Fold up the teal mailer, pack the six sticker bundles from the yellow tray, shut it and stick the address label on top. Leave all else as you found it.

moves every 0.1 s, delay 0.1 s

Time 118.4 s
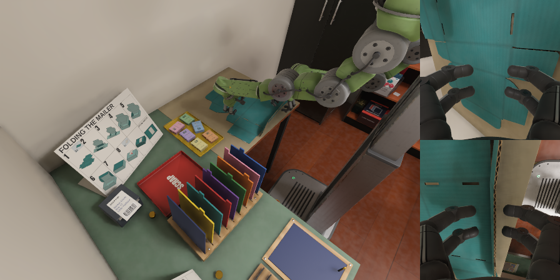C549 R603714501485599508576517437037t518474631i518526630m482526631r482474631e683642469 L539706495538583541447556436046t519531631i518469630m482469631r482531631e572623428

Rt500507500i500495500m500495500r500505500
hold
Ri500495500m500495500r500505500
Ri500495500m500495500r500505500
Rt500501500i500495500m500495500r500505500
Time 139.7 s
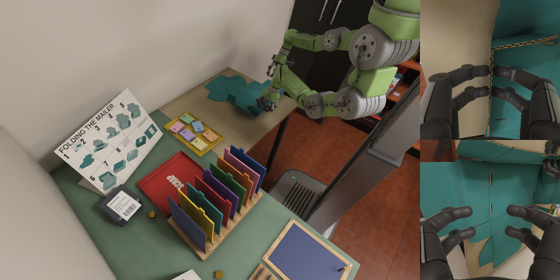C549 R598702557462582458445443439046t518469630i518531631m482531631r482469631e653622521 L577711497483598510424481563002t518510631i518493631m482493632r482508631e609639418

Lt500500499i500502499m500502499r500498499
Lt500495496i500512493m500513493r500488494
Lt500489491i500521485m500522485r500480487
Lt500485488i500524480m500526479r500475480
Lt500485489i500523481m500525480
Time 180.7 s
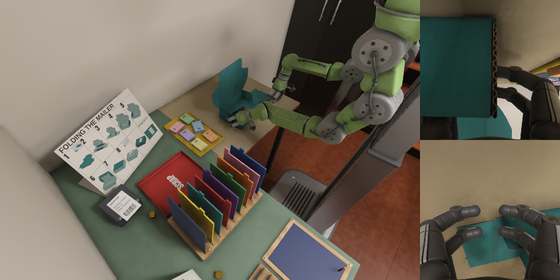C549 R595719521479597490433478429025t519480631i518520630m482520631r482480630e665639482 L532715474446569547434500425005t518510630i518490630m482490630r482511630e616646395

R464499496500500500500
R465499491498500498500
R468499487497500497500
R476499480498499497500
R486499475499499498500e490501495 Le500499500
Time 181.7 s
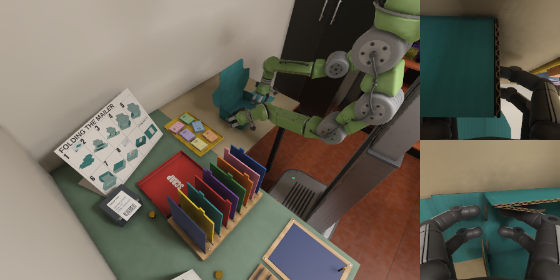C549 R573718510484598486432479430024t519480631i518520630m482520630r482480630e648636487 L532715473446569548434500425005t518510630i518490630m482490630r482511630e616646394

R519500533503501503500i500500501
R528500526503501503500
R531499513502500503500
R521499504
Ri500500499
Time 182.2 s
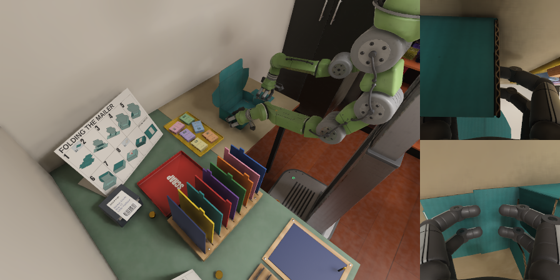C549 R583719522479597490433478429025t519480631i518520631m482520630r482480630e656638487 L532715474446569547434500425005t518510630i518490630m482490630r482511630e616646394

R500500500
hold
hold
hold
R502499499
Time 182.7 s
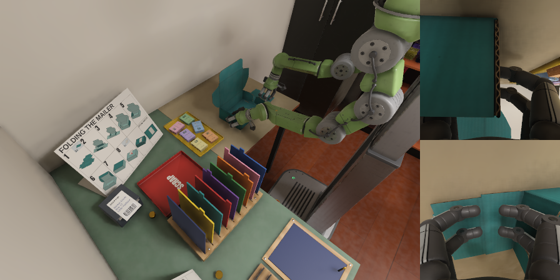C549 R584719523479597490433478429024t519480631i518520630m482520630r482480630e657638487 L532715473446569547434500425005t518510630i518490630m482490630r482511630e616646395

R502495505499500501500t500495500i500506500m500506500r500494500
R502488515495500503500t500489501i500511500m500511500r500489500
R504481525490499504500
R506474533487499506500
R507478534486499507500
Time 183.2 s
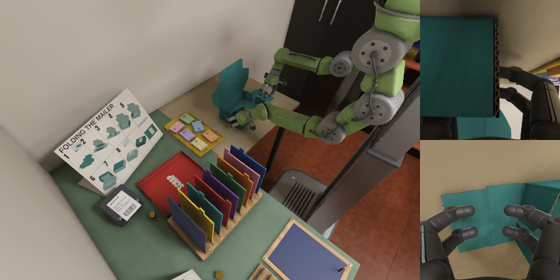C549 R585714529476595482434470431042t519471631i518529630m482528631r482472631e656636491 L532715473446569547434500425005t518510630i518490630m482490630r482511630e616646395

R510491529487499508500t500500499
R509499518490499507500
R505499507
hold
hold
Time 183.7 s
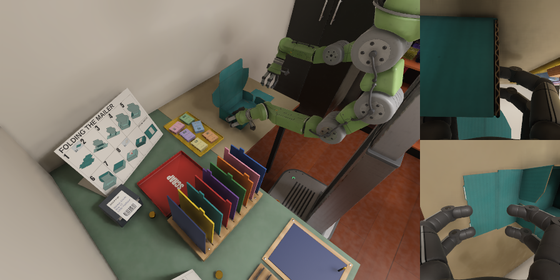C549 R588708541465586464440450438046t519469630i518531630m482531631r482469630e653632506 L532715474445569547434500424005t518510630i518490630m482490630r482511630e616646394

hold
hold
R501507501498500502500 L500500499502500498500
R501514502497500503500 L499500498504500496500
R501516502497501503500 L498499498505500496500
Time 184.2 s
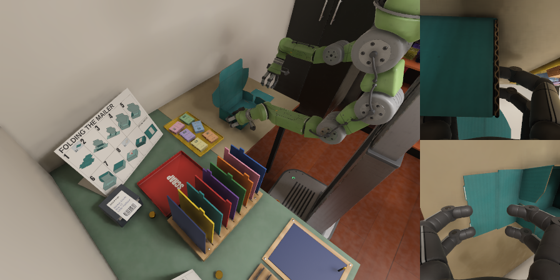C549 R588709541464586463440448438046t519469630i518531630m482531631r482469630e653632506 L532715473446569548434502425005t518510630i518490630m482490630r482510630e616646395

R501515501497501503500 L498499497505500496500
R501510500 L498499497505500496500
R500505498 L499499498504500497500
R494500491
R487496484
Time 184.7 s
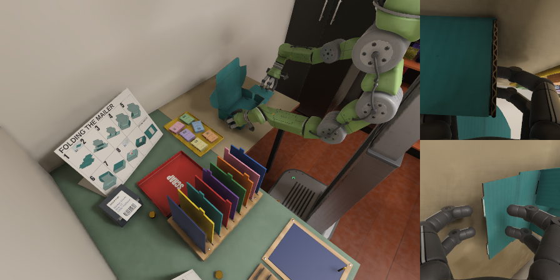C549 R588716542461583459442444441046t519469630i518531630m482531631r482469630e652632511 L531715473451569554435512425005t518510630i518490630m482490630r482510630e616646395

R485486482502500499500
R486476483503500498500
R485467482504500497500
R483462479505499495500
R479464475504499496500 L501499500498500502500
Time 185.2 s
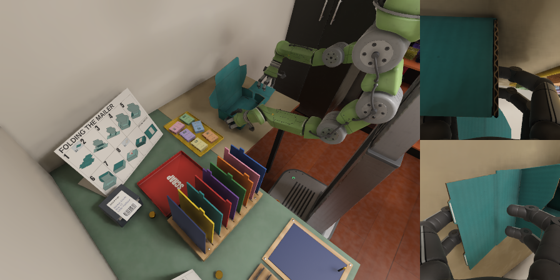C549 R581707533463586464440448439046t519469631i518531630m482531631r482469630e652632502 L531715473451569554435513425005t518510630i518490630m482490630r482511630e616646395

R475470471502500498500 L502500501496500504500
R472479467501500498500 L502500501495500504500
R470486464501500498500 L502499501495500504500t501487491i499521485m499524482r499476481
R470495464501500499500t499501500 L502499502496500504500
R472502466501499499500 L502499502496501504500
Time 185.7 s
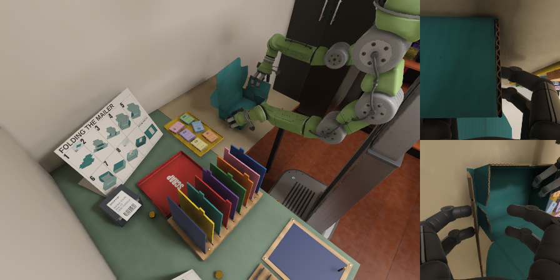C549 R567693517469590469437456436047t519469631i518531630m482531631r482469631e648629493 L531715473448569550435505424005t518510630i518490630m482490630r482511630e616646395

R476508471501499499500
R481509477501500500500 L501499500499500501500
R495504492501501501500
R510495510502501502500
R526486528503502503500 L502499500
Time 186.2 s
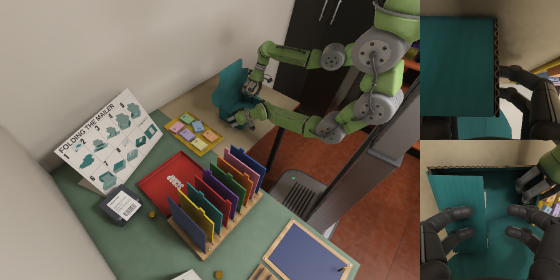C549 R556696504471591471437459434045t518470630i518531630m482531631r482469630e642628490 L531715473446569547434500425004t519510630i518490630m482490630r482511630e616646395

R538481541503502503500
R542485549504502503500
R542492552506502503500t501500500
R541498553507503503500
R540503552507503503500
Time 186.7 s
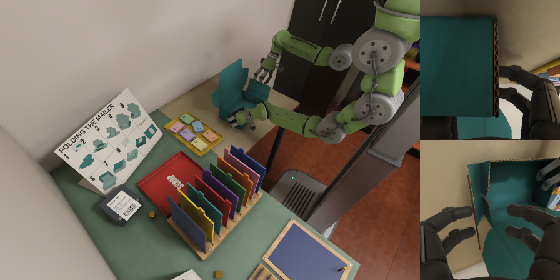C549 R574689526464591479437460434046t518470631i518531630m482531631r482469630e654630492 L532715474446569547434500425004t519510630i518490630m482490630r482511630e616646395

R536513546507503503500
R532522539507503503500
R522529526506502503500
R512531512505502502500t500499500
R505520504
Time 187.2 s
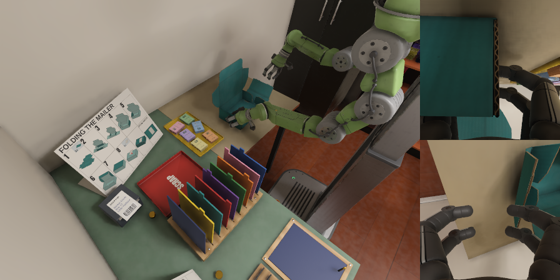C549 R591700550457590491436463433046t519470631i518531630m482531631r482469630e662635494 L532715474446569547434500425004t519510630i518490630m482490630r482511630e616646395

hold
hold
hold
hold
hold
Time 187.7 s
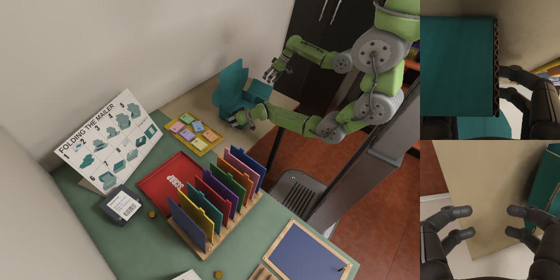C549 R591703550457590494435464433046t519469631i518531630m482531631r482469630e662636494 L532715474446569547434500425004t519510630i518490630m482490630r482511630e616646395

hold
L500499499
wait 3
R491504490501500501500
R481507480502500502500
R476502473505503507500
R475495470508505512500
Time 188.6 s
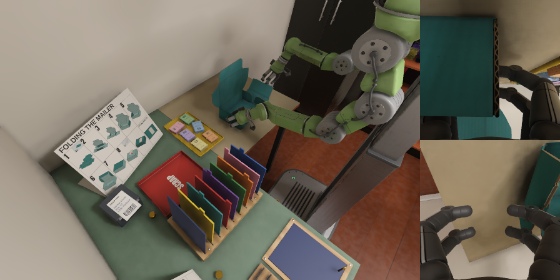C549 R587705546456590495436464432046t519469631i518531630m482531631r482469630e662637492 L531715474446569547434500425004t519510630i518490630m482490630r482511630e616646395

R477488468509506513500
R477483469508506513500
R477484471508505513500
R478487472509505512500
R480493473511507514500
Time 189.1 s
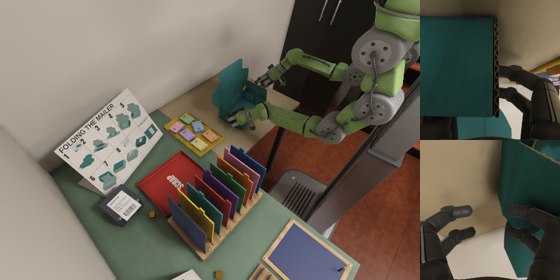C549 R573699531438577513437461433046t519469631i518531630m482531631r482469630e671641477 L531715473446569547434500425004t519510630i518490630m482490630r482511630e616646395

R483499476513508516500
R488506480513508515500i500501501
R492511484513507513500i500501501
R494514487514505510500
R495518489517503503500
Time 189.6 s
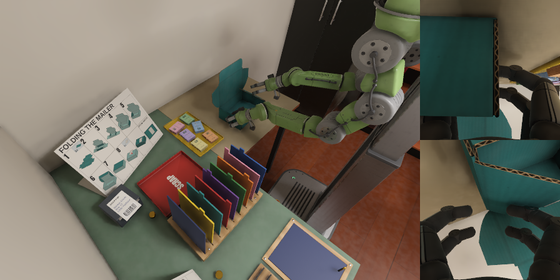C549 R564699520425554538437460433045t519469631i518530630m482531631r482469630e681645470 L531715473446569547434500425004t519510630i518490630m482490630r482511630e615646395

R497520493520502496500
R498518497520502490500i500502501
R499514499516501488500i500502501
R501509500509501492500
hold
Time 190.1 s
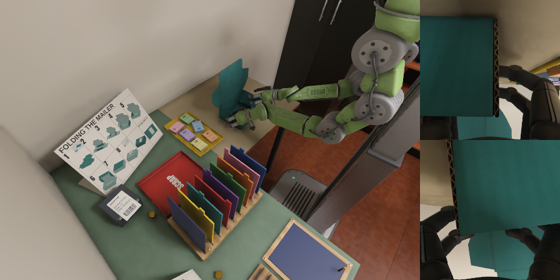C549 R561707517429544555434488425047t519469631i518532631m482531631r482469630e677650471 L531715473446569547434500425004t519510630i518490630m482490630r482511630e615646395

Lt499487492i500521486m500524481r500476480
hold
R503503502500501498500t500503500m500496500r500504500
R505506502498501495500t500504500m500495500r500505500
R507509503496500492500t500505500m500495500r500505500
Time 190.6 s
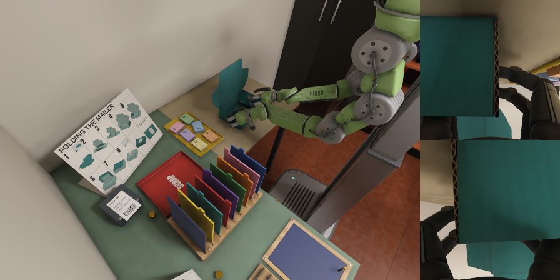C549 R561708517431546557434492426047t519470631i518533631m482529631r482471630e676649471 L531715473446570547434500425004t518510630i518490630m482490630r482511630e615646395

R508509503495500491500t500505500m500495500r500505500
R507508502495500491500m500495500r500505500
R507508501495500492500m500495500r500505500
R506507501496500493500t500502500m500495500r500505500
R505506501497500494500m500495500r500505500
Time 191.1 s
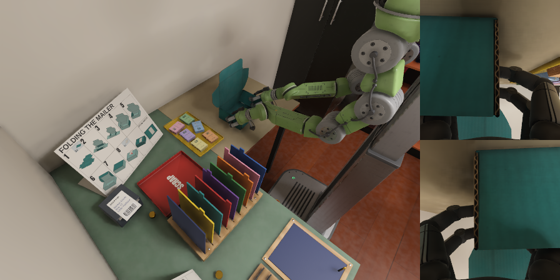C549 R564713518438559552433495426043t519476631i518534632m482522630r482478630e674648472 L531715473446570547434500425005t518510630i518490630m482490630r482511630e615646395

R504504501497500495500t500502500m500495500r500505500
Rt500502500m500499500r500505500
R502502500t500503500m500499500r500505501
Rt500503500r500505501
Rt500503500m500499500r500505500
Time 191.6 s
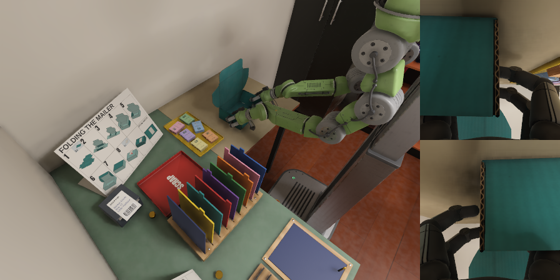C549 R565715518443565549432496426038t519479631i518533632m482520631r482485631e673647472 L531715473446570547434500425005t518510630i518490630m482490630r482511630e615646395

Rt500503500r500503500
Rr500500499
Rt500502500
Rt500502500
Rt500503500
hold
Rt500502500 Lt501490494i500517490m500519486r500480486
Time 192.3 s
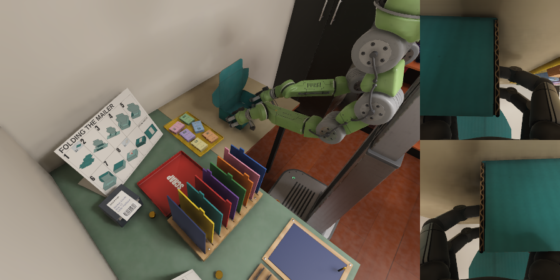C549 R565715518443566549432496426033t519484631i518533632m482520631r482487631e673647472 L531715473446570547434500425005t518510630i518490630m482490630r482511630e615646395

Lt500497498i500506497m500507496r500492496
Rt500502500 Lt500501500i500500501m500500501r500500501
Lt500502500i500499500m500499500r500501500
Lt500502500i500498500m500498500r500502500
Rt500503496i500487496m500488494r500511494 Lt500502499i500498499m500498499r500502499
Rt500511491i500474489m500477486r500521485 Lt500505500i500494500m500494500r500506500
Rt500516487i500468482m500470478r500528478 Lt500510501i500488500m500488500r500510500
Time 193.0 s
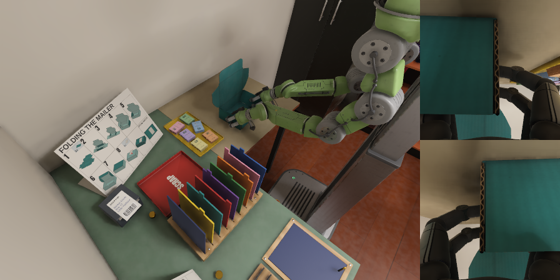C549 R566715518443566549432496426028t519487630i518531631m482519631r482488630e673647472 L531715473446569547434500425010t518513630i518487630m482487630r482513630e615646395

Rt500513491i500478489m500473481r500526481 Li500491500m500491500
Ri500483492m500474483 Lt500505500
Rt499508495i500495500m500478486r500520486
Ri500494499m500477484r500521484
Rt499509493i500492498m500475483r500522482
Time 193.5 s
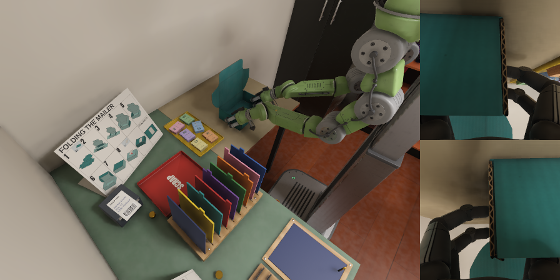C549 R566715518443566549432497426005t519494627i518515626m482514628r482493628e673647472 L531715473446569547434500425030t518523630i518477630m482477630r482522630e615646395

Rt500507494i500493498m500477484r500520484
Rt500504496i500499501m500481488r500516488
Rt500503497i500500502m500482489r500515489
L501496500
L501484499
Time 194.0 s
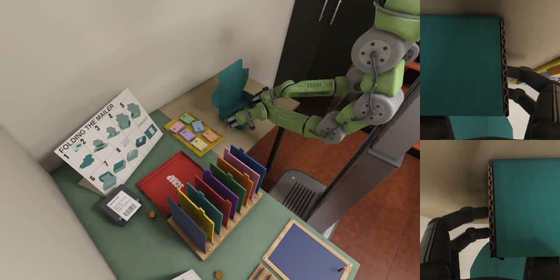C549 R566715518443566549433497426006t518493627i518516627m482514628r482493628e673647472 L531715473446570547434500425030t518523630i518477630m482477630r482523631e615646395

Ri500499499 L502470500
L505461503499500498500
L506459505498500496500
Ri500499500 L504473504498500497500
Rr500515488
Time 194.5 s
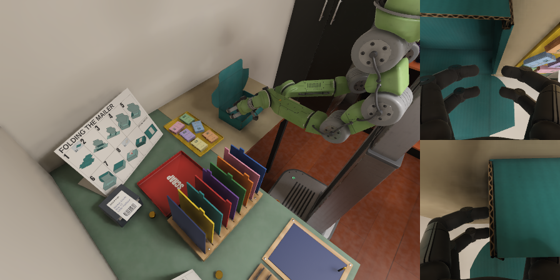C549 R566715518443565549433497426007t518493626i518516627m482514628r482493628e673647472 L533697475448572546434501425030t518523630i518477630m482477630r482523630e617643393

hold
hold
L509495519494501488500t500496500i500502500m500502500r500497500
Rt501503498 L518490538487501476500t500494500i500504500m500505500r500495500
Rm500482488 L521488547484502472500i500504500
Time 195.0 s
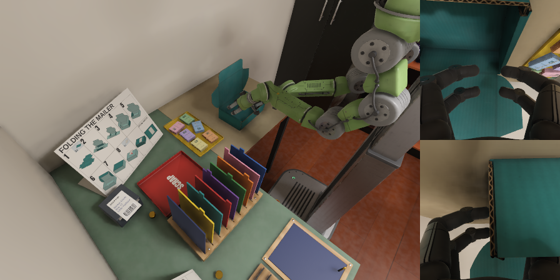C549 R566715518443565550432497426007t518493626i518516628m482514628r482493628e673647472 L537695483462584539434505425025t518519630i518479630m482479630r482520631e609640402

L522490550484502472500t500497500i500504500m500505500r500495500
Rr500516488 L526493554486502476500t500498500i500504500m500505500r500495500
L530498558489502480500i500504500m500505500r500495500
L533503557493502486500t500497500i500504500m500505500r500495500
L532506552496502492500t500497500i500504500m500505500r500495500
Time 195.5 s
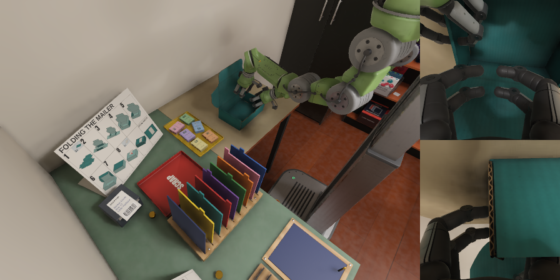C549 R566715518443566549432497426007t519494626i518516628m482514628r482493628e673647472 L552693512500598519436514425015t518515630i518485630m482486630r482513631e591625436

L523515535498501496500t500496500i500504500m500505500r500495500
Rr500516487 L511521517500500498500t500496500i500504500m500505500r500495500
L504515505t500496500i500504500m500505500r500495500
Rt500502499 L501504500t500496500i500504500m500505500r500495500
Lt500496500i500504500
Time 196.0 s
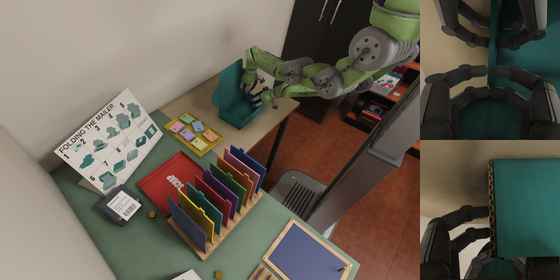C549 R566715518443565549432496426007t519494626i518516628m482514628r482493628e673647472 L558700523504599516436515425004t518510631i518490630m482493631r482507631e589621447

L500500499500500500500t500496500i500504501
Lt501500500i500500501m500502499r500498499
Lt500496497i500508496m500510495r500490494
Ri500499500 L501500498t500489491i500517487m500520486r500480486
Lt500483486i500525478m500527476r500473476
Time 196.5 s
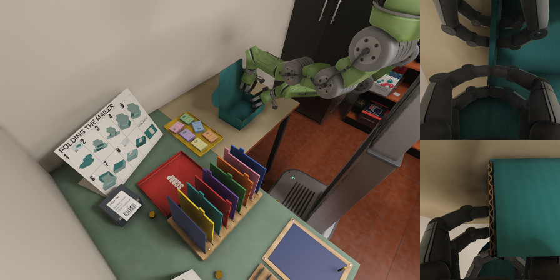C549 R566715518443565549432496426007t519493627i518516628m482514628r482493628e673647472 L558700523504599516436515425000t518506630i518494630m482494631r482505631e589621448

L501502498500501500500t500482486i500525478m500529474r500471474
L501507498500502500500t500483487i500525479m500528475r500472475
Rm500481487 L501511498501502500500m500528476
L500512498501501500500
L499512498
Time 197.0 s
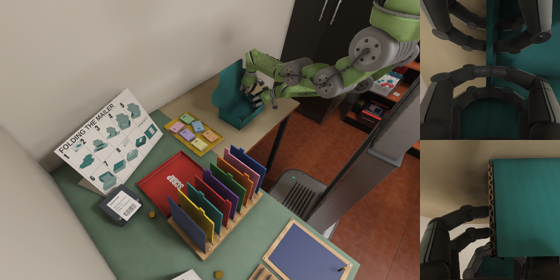C549 R566715518443566549432496426007t519493627i518516628m482514628r482493628e673647472 L558704522505598517434516426000t518504628i518495629m482495630r482505630e589621448

Rr500516486 L499517496
Rt499504498i500496498m500479484r500519483 L499521495i500526481
Rt499506497i500493497m500476481r500521481 L499524494t500485490i500526482
Rt500507496i500490495m500474479r500523479 L499525493r500472476
Rm500474478
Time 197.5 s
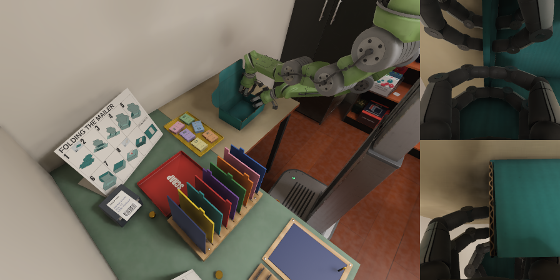C549 R566715518443566550432497426006t518494627i518515628m482515629r482493628e672647472 L558705522505598518434517427000t518504626i518493626m482495630r482505630e587621449

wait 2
Rt500503498i500495498m500485490r500513490
Rt499500500i500499500m500499500r500501500
Rt500499500i500501500m500501500r500499500
Rt500498500i500502500m500502500r500498500
Rt500498499i500502499m500502499r500498499
